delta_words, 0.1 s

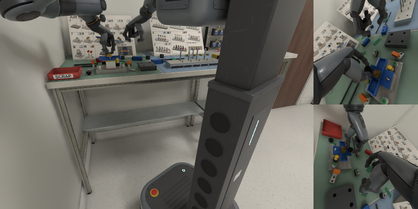R -119 116 916, -1 100 0, -92 -1 40, 21, tips 17 21 108, 26 72 109, 6 44 75, -13 40 67. L -252 157 866, 0 100 -1, -37 -1 -93, 7, tips 16 -31 123, 25 -66 124, 6 -44 64, -13 -42 57. Base. Camera 1104, 0 48 88, 100 -1 0

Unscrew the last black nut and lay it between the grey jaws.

R left 1 down 1 away 1 close 1t500501500i500500500m500500500r500500500 L left 1 cw 1t499501500i500499500m500500502r500500501
